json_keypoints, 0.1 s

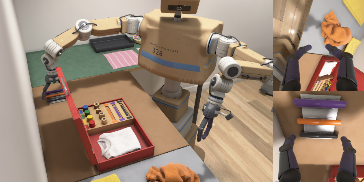R 472 -508 41, 0 0 -100, -82 58 0, 126, tips 0 -74 146, 0 74 147. L 452 351 147, 43 -4 -90, 89 -10 44, 40, tips 0 28 146, 0 -28 147. Base. Camera 1283 555 905, -70 -45 -55, -54 84 1
{"right": {"points": [472.4, -507.5, 160.7, 532.0, -550.0, 40.8, 412.8, -465.4, 40.7], "thumb": [0.0, -74.5, 145.7], "index": [0.0, 74.0, 146.6]}, "left": {"points": [399.6, 355.1, 254.5, 478.4, 347.9, 159.5, 425.0, 353.8, 133.5], "thumb": [0.0, 28.4, 146.0], "index": [0.0, -27.8, 146.6]}, "base": [0.0, 0.0, 0.000]}

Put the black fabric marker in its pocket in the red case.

{"right": {"points": [471.9, -506.9, 161.2, 531.4, -549.4, 41.3, 412.2, -464.8, 41.2], "thumb": [0.0, -74.2, 146.5], "index": [0.0, 73.9, 146.7]}, "left": {"points": [399.5, 355.0, 254.6, 478.4, 347.8, 159.6, 424.9, 353.7, 133.6], "thumb": [0.0, 28.6, 146.0], "index": [0.0, -28.4, 146.5]}}
